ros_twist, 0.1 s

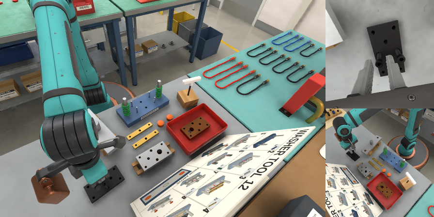R 665 -111 51, 0 0 -100, 99 14 0, 24. Camera 892 -63 575, -51 37 -77, 52 85 6

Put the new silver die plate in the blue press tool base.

twist: {linear: {x: -0.001, y: 0.000, z: 0.075}, angular: {x: 0.00, y: 0.00, z: 0.00}}
gripper: {position: 0.024}
